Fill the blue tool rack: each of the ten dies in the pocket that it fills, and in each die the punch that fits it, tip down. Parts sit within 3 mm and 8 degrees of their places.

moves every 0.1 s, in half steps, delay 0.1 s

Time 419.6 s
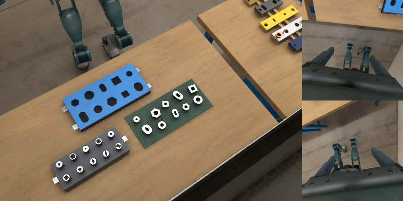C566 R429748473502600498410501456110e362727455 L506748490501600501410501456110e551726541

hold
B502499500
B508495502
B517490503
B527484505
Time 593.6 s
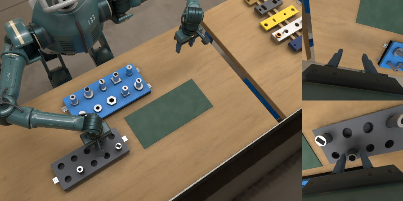C566 R467801333502600499417501445040e391743343 L554777435500600501416501445060e555747506

hold
R500500500
hold
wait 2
R500492500
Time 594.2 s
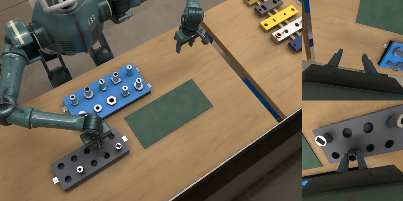C566 R467801333502600499417501445024e391743343 L554777435500600501416501445060e555747506

R500480500
R500458500
R502440501
R501426506500502500500e502460508
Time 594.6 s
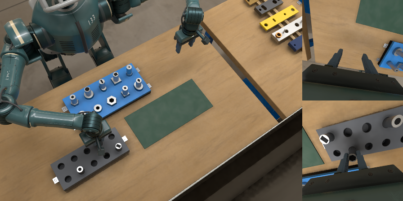C566 R467795333502600499417501445024e391742343 L554777435500600501416501445060e555747506

R504424517500504500500
R509446541500506500500
R515476566500508500500
R518492580500510500500
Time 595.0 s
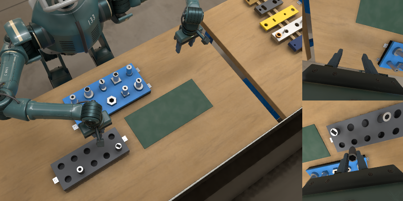C566 R469783339502600499415501447024e392734345 L554777435500600501416501445060e555747506

R518496583500510500500
R518498583500508500500
R518500583500508500500
R518498583500508500500
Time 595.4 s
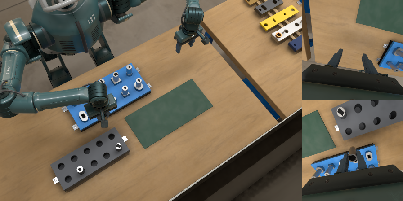C566 R472782356502600498412501453024e396732346 L554777435500600501416501445060e555747506

R517498582500508500500
R517500582500510500500e534482514
R518504580501508498500
R514518564501506498500
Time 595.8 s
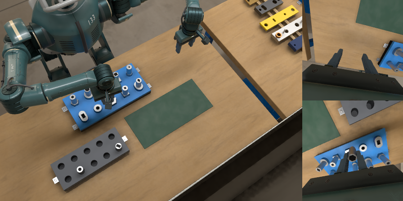C566 R476783373502600497409501459024e403729349 L554777435500600501416501445060e555747506

R508532543
R503534521
R500524507
R500512500
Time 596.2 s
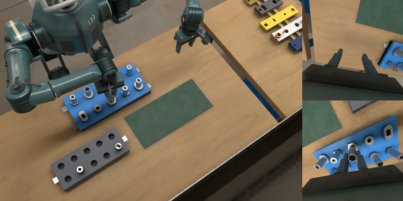C566 R478788381503600498408501461024e408730350 L554777435500600501416501445060e555747506

hold
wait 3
R500500500
R499502502
R497504501
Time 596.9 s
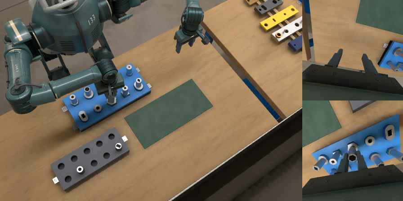C566 R478790381503600498408502461024e408731349 L554777435500600501416501445060e555747506

R498506499
R500506500
R500504500
R500504500
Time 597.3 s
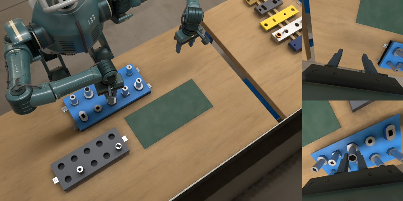C566 R478791381503600498408502461024e408732349 L554777435500600501416501445060e555747506

R500504500
R500506500
R500506500
R500508500
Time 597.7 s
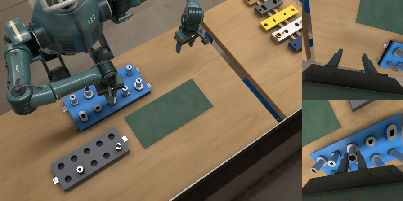C566 R478792381503600498408502461024e408732349 L554777435500600501416501445060e555747506

R500508500
R500508500
R500506500
R500506500
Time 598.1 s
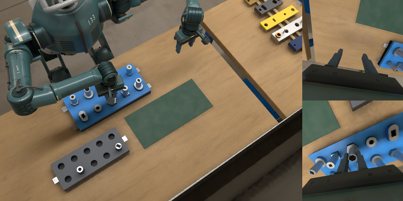C566 R478794381503600498408502461024e408733349 L554777435500600501416501445060e555747506

R500506500
R500504500
R500502500
hold
hold
R500498500
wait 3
R500500500500500500518
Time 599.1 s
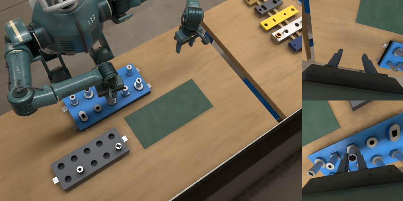C566 R478795381503600498408502461024e408734349 L554777435500600501416501445060e555747506

hold
hold
hold
hold
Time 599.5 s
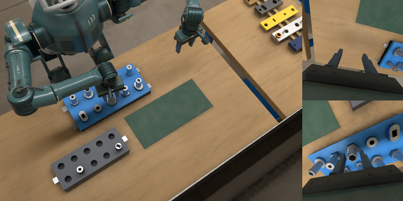C566 R478795381503600498408502461042e408734349 L554777435500600501416501445060e555747506

hold
R500498500
R500490500
R499476497
R499458494
R494452480
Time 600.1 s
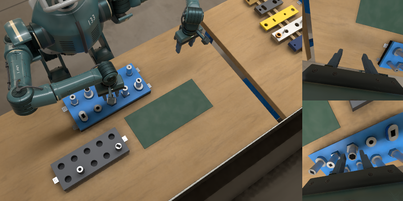C566 R478793381503600498408501461042e408733349 L554777435500600501416501445060e555747506

R483468452500498500500
R473488426500496500500
R471496415500494500500
R474498415499494502500
